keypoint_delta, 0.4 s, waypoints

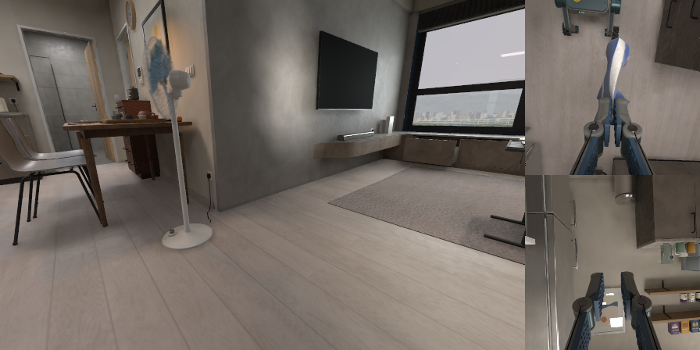R -2356 -269 -1654, 66 42 -62, 68 0 73, 19. L -2217 -320 -1404, -8 98 16, 72 -6 69, 3. Base. Camera 788, 0 26 97, 100 2 0

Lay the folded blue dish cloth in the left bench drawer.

R499500499 L499500499497500497504499504 B621497500
